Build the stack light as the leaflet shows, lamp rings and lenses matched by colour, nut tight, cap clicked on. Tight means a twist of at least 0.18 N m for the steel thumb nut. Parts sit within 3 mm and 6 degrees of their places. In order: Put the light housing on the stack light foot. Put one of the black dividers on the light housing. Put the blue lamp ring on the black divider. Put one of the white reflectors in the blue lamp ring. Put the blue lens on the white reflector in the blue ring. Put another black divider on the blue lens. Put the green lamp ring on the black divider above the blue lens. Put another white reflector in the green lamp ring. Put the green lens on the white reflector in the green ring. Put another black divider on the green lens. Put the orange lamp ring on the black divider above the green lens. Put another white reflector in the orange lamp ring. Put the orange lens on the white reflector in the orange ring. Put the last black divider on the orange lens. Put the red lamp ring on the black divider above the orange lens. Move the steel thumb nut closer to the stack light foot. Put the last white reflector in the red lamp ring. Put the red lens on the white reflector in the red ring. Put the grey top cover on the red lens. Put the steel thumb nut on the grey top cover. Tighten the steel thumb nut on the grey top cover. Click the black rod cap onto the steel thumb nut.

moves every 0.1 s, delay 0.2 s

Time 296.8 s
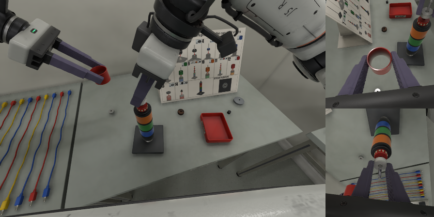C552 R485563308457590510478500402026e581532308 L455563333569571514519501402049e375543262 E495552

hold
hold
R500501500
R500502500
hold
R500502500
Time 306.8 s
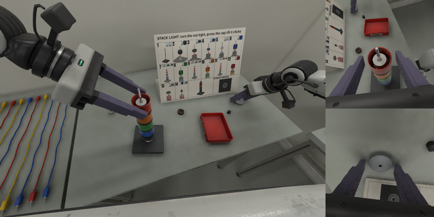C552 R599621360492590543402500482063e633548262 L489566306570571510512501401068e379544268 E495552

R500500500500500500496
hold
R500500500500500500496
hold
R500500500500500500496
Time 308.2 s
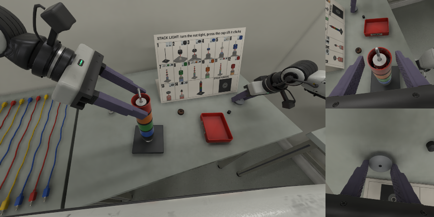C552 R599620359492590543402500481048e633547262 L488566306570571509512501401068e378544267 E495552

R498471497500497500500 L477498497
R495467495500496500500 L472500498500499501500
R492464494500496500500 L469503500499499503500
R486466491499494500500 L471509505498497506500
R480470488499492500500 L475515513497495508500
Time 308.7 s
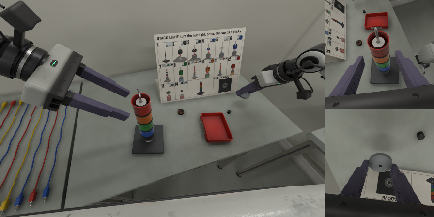C552 R597604357489590543403500476048e634543260 L475566305569572510513501401068e372543256 E495552

R476474485500491500500 L479519518496495510500
R473476483500491500500 L481521520496494512500
R472478483499490500500 L482522520496493513500
R472477484499490501500 L482522520496493513500
R472478483500490501500 L482521520496493512500
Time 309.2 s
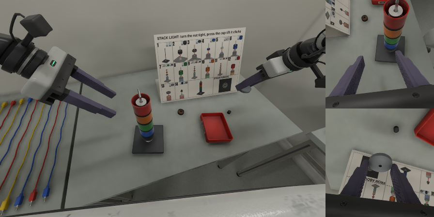C552 R583589349483590540408501460048e634541260 L463577314552585511524498403068e373543260 E495552

R472478483500490500500 L481520520496493512496e509496515
R471478483500490500500 L481521520496494513500e510495516
R471478483499490501500 L482521521496494513500
R471479484499490501500 L482521520496493512500
R471479485500490500500 L482520519497493512496
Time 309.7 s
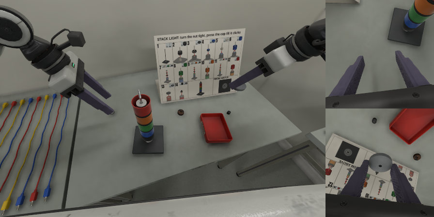C552 R567577340475590536418500443048e633540264 L452589326530595508536497407064e380542269 E495552

R470479485500490500500 L483522518497494512500
R469480485500490500500 L484524517497495511496
R469480485500490500500 L486526515497496509500
R468480486499489500500 L489527513497497508496
R467481488499489500500 L493528509498498506500
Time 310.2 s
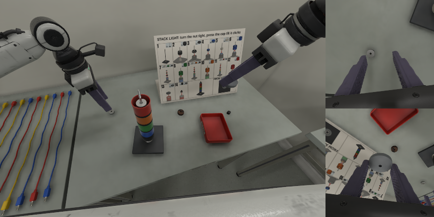C552 R550566331469590531430501428048e627539275 L443602335509600503547499412056e387544277 E495552

R467483489500490501500e482492524 L497527506499499504496
R466483488500489501500e481490522 L498523503499500503500e505506504
R466483488500489500500 L499518502500500502497
R466484489500489500500 L499513502500500502500
R465484489500489501500 L499510501
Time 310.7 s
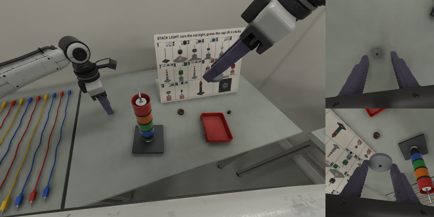C552 R531555325463590523447500415048e615533289 L440615338501600500548500412045e391547281 E495552

R466483489500490501500
R466483488500490500500
R465486487500490500500
R464490487500490501500
R464494487500492501500
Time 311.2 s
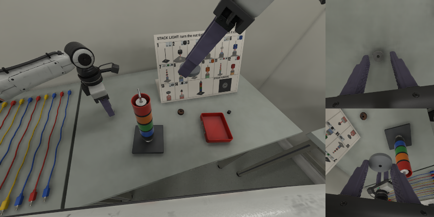C552 R512546318460590515465500406048e599527301 L440617339500600500548500412045e392548281 E495552

R464499486500494501500
R466503487500495501500
R470506488500496500500
R474507490500497500500
R479506492
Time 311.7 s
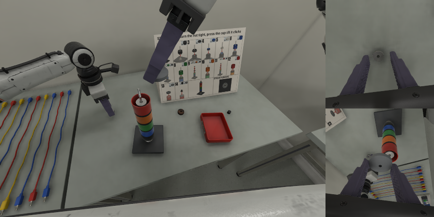C552 R493546311458590510476500403048e584523307 L440617339500600500548500412045e392548281 E495552

R485503494500499501500
R489502495500499501500
R494502497
hold
hold
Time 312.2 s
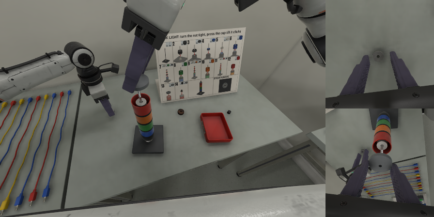C552 R485548308457590509478499402048e578523308 L440617339500600500548500412045e392548281 E495552

hold
L500501501
R500501501 L500503501
R501502501 L501504501
R501503500 L501504501
R500503500 L500504501
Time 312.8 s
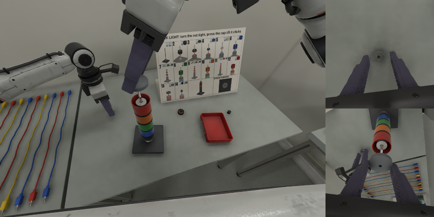C552 R485549308457590509478499402048e578523308 L440618339500600500548500412045e392549281 E495552

R499503500 L500504500
R500503500 L500504500
R500504500 L501504501
R500505500 L500503501
R500505500 L500503501
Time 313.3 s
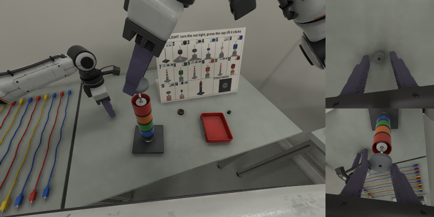C552 R485551308457590509478500402048e578525308 L441621339500600500548500412045e393550282 E495552

R500504500 L500503501
R500505500
R500505500
R500505500
R501505500
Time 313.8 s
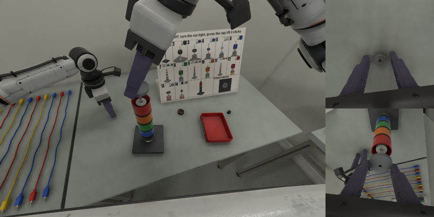C552 R485553308457590509478499402048e579526308 L441622340500600500548500412045e393550282 E495552

R501505500
R500505500
R500505500
R500505500
R500505500
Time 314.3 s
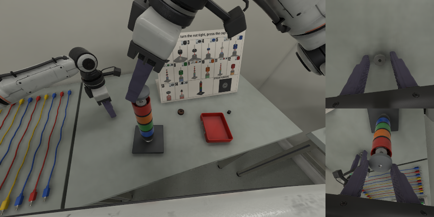C552 R485556308457590509478499402048e580528308 L441622340500600500548500412045e393550282 E495552

R500505500
R500505500
R500505500
R500505500
R501505500
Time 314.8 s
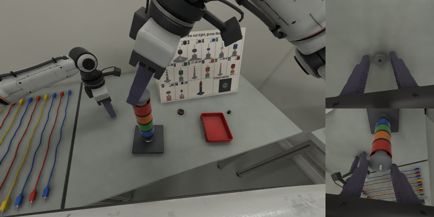C552 R485559308457590509478499402048e580530309 L441622340500600500548500412045e393550282 E495552

R501505500
hold
R500502500
R500502500
R500503500
